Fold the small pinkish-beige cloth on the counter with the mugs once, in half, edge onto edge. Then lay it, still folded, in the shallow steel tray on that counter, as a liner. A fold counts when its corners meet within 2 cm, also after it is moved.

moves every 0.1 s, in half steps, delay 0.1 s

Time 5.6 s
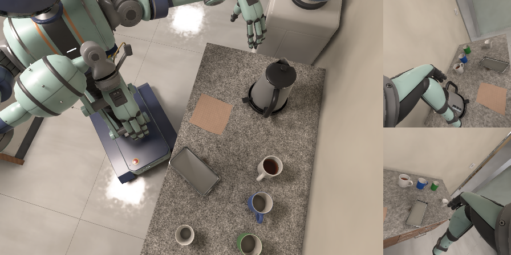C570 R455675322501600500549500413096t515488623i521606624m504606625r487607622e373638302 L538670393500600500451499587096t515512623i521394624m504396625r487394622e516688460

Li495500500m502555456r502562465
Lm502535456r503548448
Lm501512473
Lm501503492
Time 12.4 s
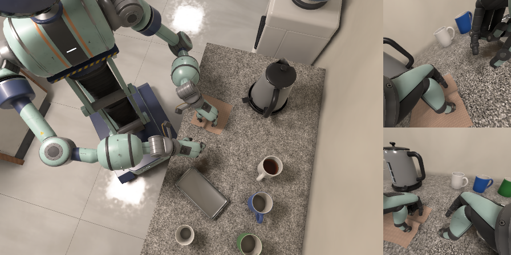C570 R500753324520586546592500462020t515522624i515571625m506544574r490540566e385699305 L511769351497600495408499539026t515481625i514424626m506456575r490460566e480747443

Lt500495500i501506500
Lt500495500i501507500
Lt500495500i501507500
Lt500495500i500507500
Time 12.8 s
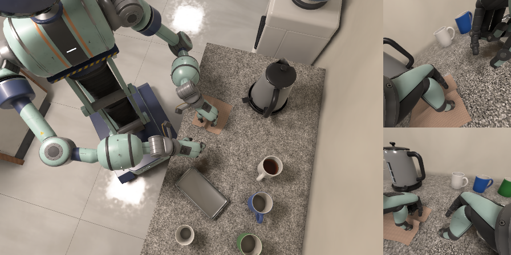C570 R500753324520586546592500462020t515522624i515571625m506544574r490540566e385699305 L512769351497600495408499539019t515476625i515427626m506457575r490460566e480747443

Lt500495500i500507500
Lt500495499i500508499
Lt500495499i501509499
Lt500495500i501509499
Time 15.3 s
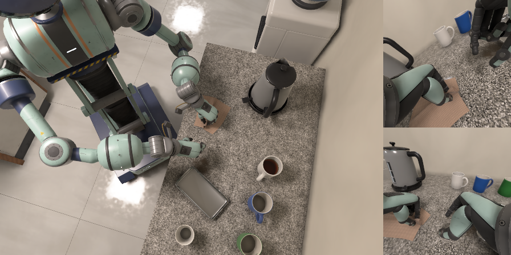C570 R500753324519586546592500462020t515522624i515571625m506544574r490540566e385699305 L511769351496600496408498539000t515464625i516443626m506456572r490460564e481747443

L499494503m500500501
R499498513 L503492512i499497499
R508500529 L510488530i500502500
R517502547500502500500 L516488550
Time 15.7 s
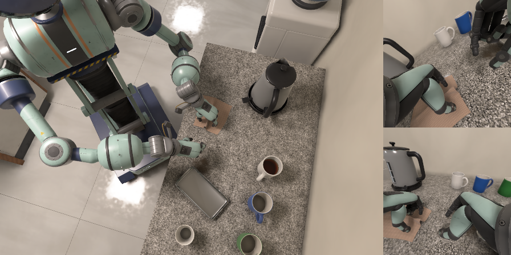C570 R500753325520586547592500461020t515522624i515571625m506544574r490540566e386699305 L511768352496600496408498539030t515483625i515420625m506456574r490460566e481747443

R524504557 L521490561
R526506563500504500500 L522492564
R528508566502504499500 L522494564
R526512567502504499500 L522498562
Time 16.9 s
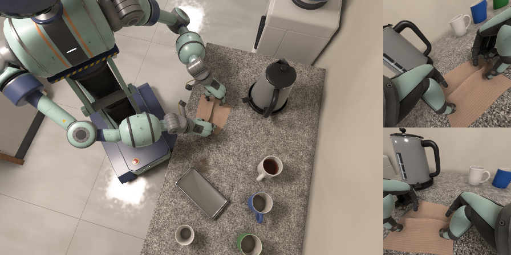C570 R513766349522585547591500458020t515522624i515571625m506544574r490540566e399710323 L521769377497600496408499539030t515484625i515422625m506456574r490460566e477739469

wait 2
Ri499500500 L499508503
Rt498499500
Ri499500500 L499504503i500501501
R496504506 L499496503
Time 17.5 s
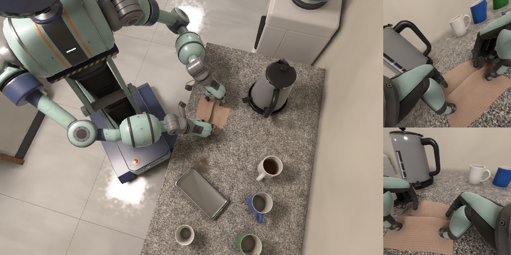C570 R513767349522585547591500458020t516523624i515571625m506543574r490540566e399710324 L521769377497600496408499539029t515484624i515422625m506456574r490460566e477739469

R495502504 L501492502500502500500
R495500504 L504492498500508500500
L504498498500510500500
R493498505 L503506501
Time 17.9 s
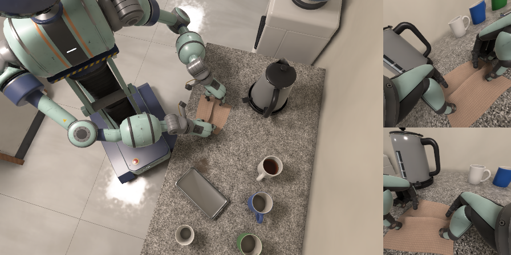C570 R513767349522585547591500458020t515522624i515571625m506543574r490540566e399710324 L521768376497600496409499541029t515484625i515423626m506456574r490460566e478738469

Rt498499501 L499512503
Rt498499501 L499510503
L497510503i500499500
Li500499499
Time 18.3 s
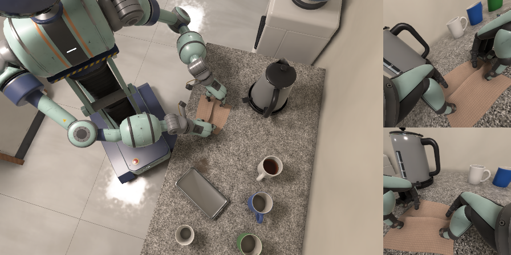C570 R513767350522585547591500458019t515523625i515571625m506543574r490540566e399710324 L522769376497600496410500544029t515484625i515424626m506456574r490460566e478738469

hold
Rt498498500 Li500499500
hold
Rt499505499i500497500 Lt500496500i500503500
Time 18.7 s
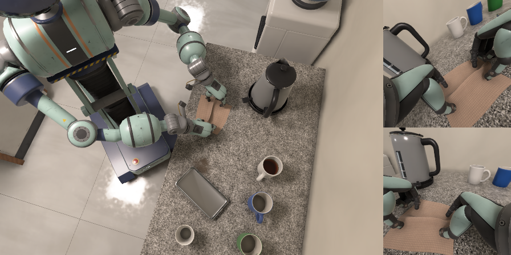C570 R513767349522585547591500458019t515523625i515571625m506543574r490540566e399710324 L522769376497600496410499544029t515484624i515423625m506456574r490460566e478738469

Rt500506499i500495500 L499508503501500502500t500495500i500505500
hold
Rt500505500i500495500 Lt500495500i500505500
Ri500495500 Lt500496500
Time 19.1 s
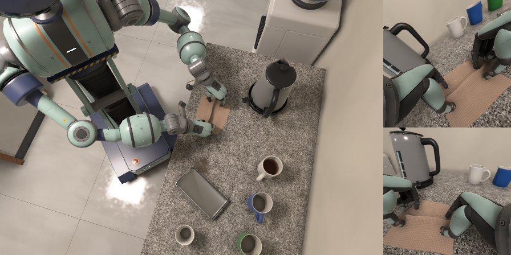C570 R513767349522585547591500458013t515528624i515567625m506543574r490540566e399710324 L522769376497600496410499544024t515480625i515425625m506456574r490460566e478738469

Rt499503500i500495500 Lt500495500i500505500
Rt499504500i500494500
Rt500504500i501494500 Lt500495500i500505500
Rt500504500i501494500 Lt500495500
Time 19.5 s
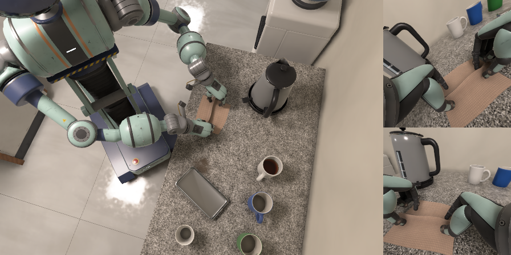C570 R513767350522585547591500458006t515531625i515561626m506543574r490540566e399710324 L522769376497600496410499544019t515477625i515429625m506456574r490460566e478738469

Rt500505500i501494500 Lt500495500i500505500
Rt499505500i500494500 Lt500495500i500505500
Rt499505500i500494500 Lt500495500i500505500
Rt499506500i501494499 L497506503t500495500i501505500
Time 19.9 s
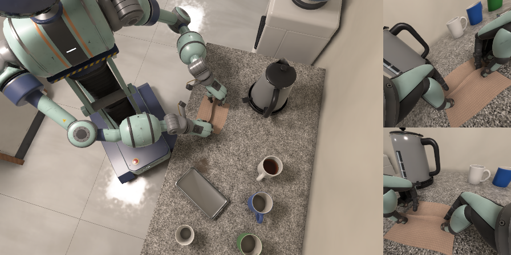C570 R513767349522585547591500458000t516536625i516554626m506543574r490540566e399710324 L522769376497600496410499544012t515472625i515433625m506456574r490460566e478738469

Rt499506499i501493498 Lt500495500i501505500
Rt499507500 Lt500495500i501505500
Rt500509499 L497504503t500495500i500505500
Rt500507498 Lt500494500i500505500
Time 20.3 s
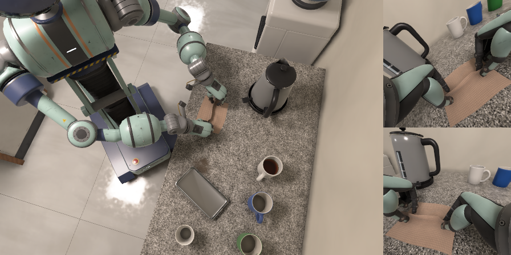C570 R513767349522585547591500458000t515538626i517552626m506543574r490540566e399710324 L522769376497600496410499544003t515466625i516438625m506456574r490460566e478738469

Rt500515494i502487495m500500498r500500498 L500502504t500494500i500505500
Rt502522491i504480492m500500497r500500497 Lt500494500i501505500
Rt502524491i504479491m500500497r500500497 Lt500494500i501505500
Rm500500497r500500497 Lt500493500i501505500
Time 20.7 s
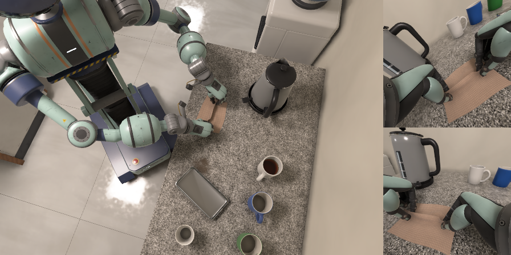C570 R513767349522585547591500458000t516538626i517551625m506543572r490540564e399710324 L522769376497600496410499544000t515460625i516444626m506456574r490460566e479738469

Rm500500497r500500497 L497502503i501506499
Rm500500497r500500497 Li501507498
Rm500500497r500500497 Lt500491497
Rm500500497r500501497 Lt501484495i502514495m500500498r500500498
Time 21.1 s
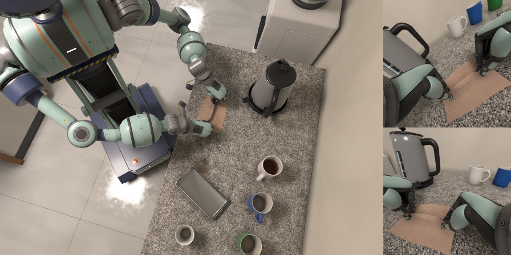C570 R513767349522585547591500458000t516538626i517551625m506544568r490540560e399710324 L522768376497600496410499544000t515458626i516444627m506456574r490460566e479738469

R495492504m500500497 L499494503499500498500t502477492i504521492m500500497r500500497
R497476503m500500497r500501498 L499478503498498494500t502475490i504523490m500500497
R499458503500498496500t501521492i503482493r500501498 L501462502498498490500m500500497r500500497
R501448502500496494500t500516495i502488496m500501498 L503452501499498487500m500500497r500500497
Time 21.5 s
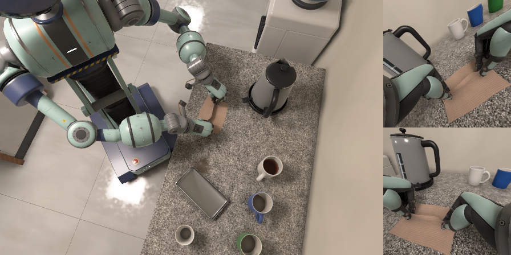C570 R513764349522585547591499458000t516538626i517551625m506544564r490542557e399709323 L522766376499600495410501543000t515457626i516444627m506456571r490460563e479738469

R506444500498494490500t500514495i501490496r500501499 L507446497501496482500m500500497
R513442495497494488500i501489496m500501499 L516442491501494476500m500500497r500500497
R518446492498492486500 L523448488501494471500m500500497
R524454490497492482500t501514496 L531458485501494467500m500500497r500499497e537496459
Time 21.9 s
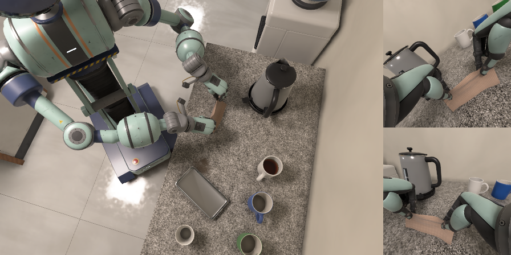C570 R516753348527584547592492462000t515538625i517551626m506545563r490543556e399705320 L525754374514599496410515540000t515457626i516444626m506456567r490460560e482737467

R522476491499492481500 L531478485503492464500m500500497e530500462
R516502491499492481500 L527504487503492464500m500500497r500499498
R496522502498494484500 L507524495501494471500m500499498r500499498
R470528517 L479532511499498483500
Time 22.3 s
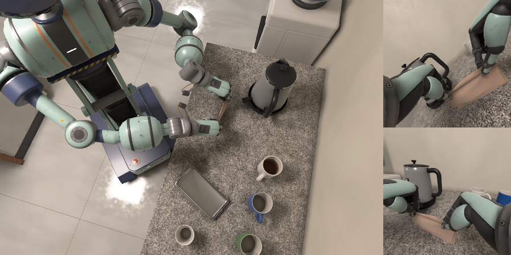C570 R522750345535580548592479468000t515538626i517551626m506545563r490543556e400705322 L532752371538592500414536536000t515457626i516444626m506456564r490458557e486736463

R452532526 L460534523r500499499
R448534530 L454536525
R450538530 L458538524
R457538527 L464540522
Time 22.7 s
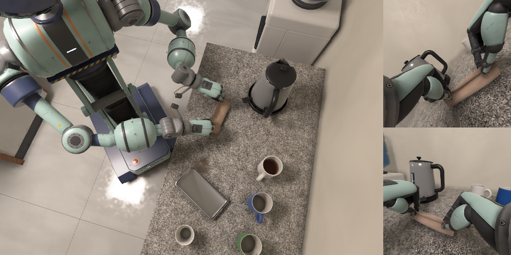C570 R514757349537580547592476468000t515538626i517551626m506545563r490543556e394712319 L524759374543590499416540536000t515457626i516444626m506455563r490457556e479739467

R462536524 L467538520e483510501
R468532522 L473534518
R475522517500500500500 L480522515
L490510508
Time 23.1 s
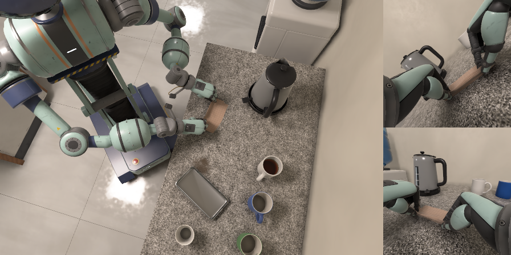C570 R508765352537580548592477468000t515538626i517551626m506545563r490543556e388721319 L518766378543590499416540536000t515457626i516445626m506455563r490457556e473739472

R493500509
hold
hold
hold
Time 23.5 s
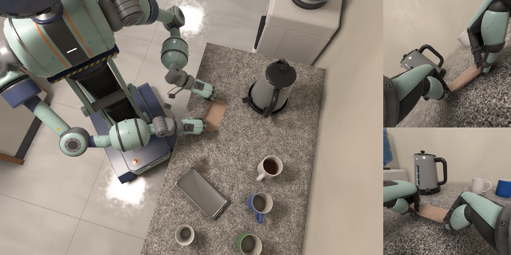C570 R507766352537580548592477468000t515538626i517551626m506545563r490543556e386722320 L518767378543590499416540536000t515457626i516445626m506455563r490457556e472739473

hold
R495498509
hold
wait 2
R499480503 L504480498
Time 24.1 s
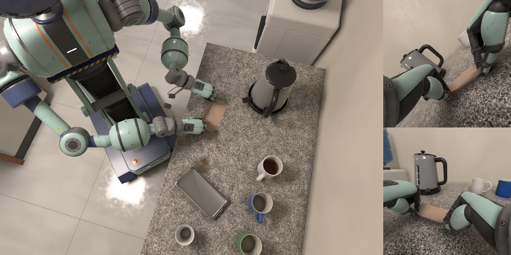C570 R507766352537580547592477468000t515538626i517551626m506545563r490543556e386722320 L518767378543590500416540536000t515457626i516445626m506455563r490457556e472739473

R505462496501500502500 L510460492503502501500
R506450489502504506500 L515450483503504503500
R506448482503508507500 L518448475506508504500e554498447
R500446474504514509500 L520446464508516508500
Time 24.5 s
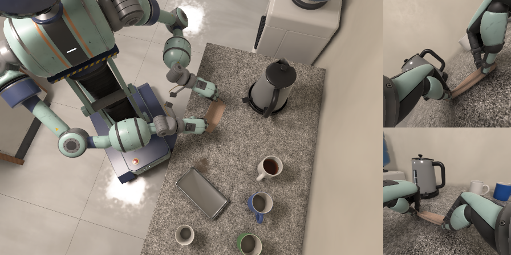C570 R509758350536580548592479466000t515538626i517551626m506545563r490543556e388718318 L520759375541591500416538538000t515457626i516445626m506455563r490457556e476739469

R494448466506520510500e505458476 L521446450510524509500
R489456457507526512500e502458473 L517454441512530508500
R483466453510530513500e499456472 L514464434512532508500
R481476454510532513500e495468478 L512474430512534508500
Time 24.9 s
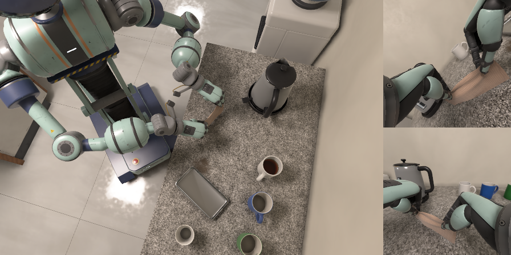C570 R508748341538581546586488450000t515538626i517551626m506545563r490543556e388711313 L524749363536593501423529556000t515457626i516445626m506455563r490457556e489736460

R480482456509532511500e497472482 L510480431514534507500
R479488461511530511500e498474484 L507486432513534505500
R479488461511530511500e499478487 L504486431512536504500
R481490460511532511500e498480490 L503490429512536504500
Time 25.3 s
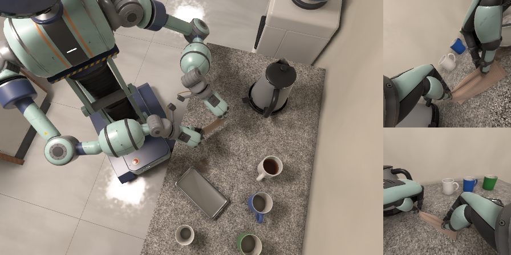C570 R504744330542580543571501429000t515538626i517551625m506545563r490543556e385704307 L526746346532595502441518578000t515457626i516445626m506455563r490457556e501730444

R482492462510532509500e501478491 L501490430512536504500
R485494463509532507500e502482495 L501492430512534502500
R485492465511532506500 L501492428512534502500
R487492464513532505500 L499494429513536499500
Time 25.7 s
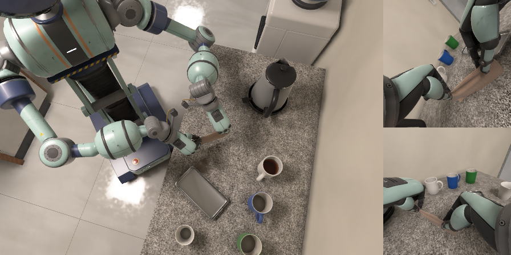C570 R502743322547579539554509417000t515538626i517551625m506545563r490543556e385701305 L527744332531595504459510591000t515457626i516445626m506455563r490457556e504728434

R487496464513532505500 L497494430513536499500
R490498465511530506500 L495494431513536499500
R491496467510530504500 L495494431510536498500
R492496466512532502500e510492504 L495496431509536496500
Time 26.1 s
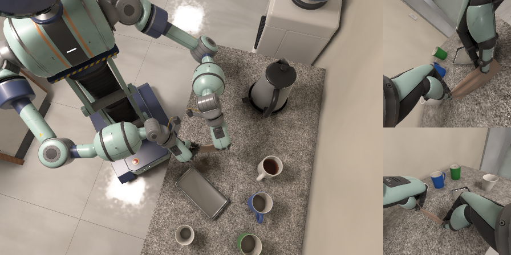C570 R500742313553577535531521407000t515538626i517551625m506545563r490543556e384700305 L526743315533594505488499599000t515457626i516445626m506455563r490457556e507723415

R492498466512532502500e516480502 L493496431511534495500
R495496467512532502500e519474503 L491496432510534494500
R497496467512532502500e520476507 L489496433508536494500
R497498467513532499500e519488509 L489498433508536494500
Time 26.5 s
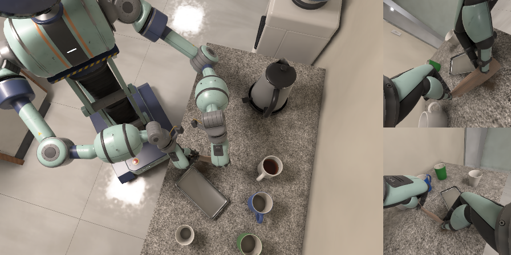C570 R500742306559575529511528405000t515538626i517551625m506545563r490543556e385697304 L525743301537593504510492599000t514457626i516445626m506455563r490457556e506720404

R499500466513532499500 L489498433508536494500
R497504467511532500500 L486500434510536492500
R496502465510532498500e520498516 L484500435509534490500
R494504466509528496500e517490510 L483504438507532491500
